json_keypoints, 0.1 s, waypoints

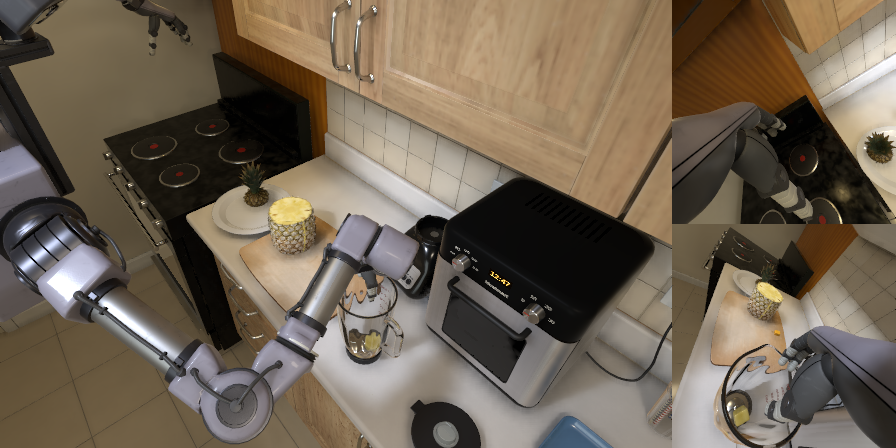R 475 -463 1158, 0 0 -100, 61 79 0, 54, tips 15 12 124, 24 81 126, 5 82 126, -14 81 122, -35 82 110. L 592 425 1431, 0 0 -100, -100 0 0, 96, tips 15 12 123, 26 -105 124, 5 -106 125, -16 -106 122, -40 -102 103. Base. Camera 18 -826 1841, 53 53 -66, 69 -72 -2
{"right": {"points": [475.0, -463.2, 1277.6, 452.8, -492.8, 1157.5, 498.1, -434.0, 1157.6], "thumb": [15.1, 12.0, 124.5], "index": [23.5, 80.8, 125.9], "middle": [5.0, 81.6, 125.6], "ring": [-13.8, 81.1, 121.8], "little": [-35.3, 81.5, 109.7]}, "left": {"points": [592.3, 424.9, 1551.0, 534.3, 424.9, 1431.0, 650.3, 424.9, 1431.0], "thumb": [15.0, 12.0, 123.1], "index": [25.9, -105.4, 124.4], "middle": [5.0, -106.2, 125.3], "ring": [-16.1, -106.4, 121.7], "little": [-39.7, -102.0, 103.2]}, "base": [0.0, 0.0, 0.000]}

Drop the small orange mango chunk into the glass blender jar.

{"right": {"points": [497.0, -428.3, 1287.6, 472.8, -460.4, 1167.5, 522.0, -396.7, 1167.6], "thumb": [15.1, 7.4, 124.5], "index": [23.5, 85.8, 125.9], "middle": [5.0, 86.6, 125.6], "ring": [-13.8, 86.1, 121.8], "little": [-36.3, 85.5, 109.7]}, "left": {"points": [592.5, 424.9, 1551.0, 534.5, 424.9, 1431.0, 650.5, 424.9, 1431.0]}, "base": [-0.4, -0.5, 0.000]}
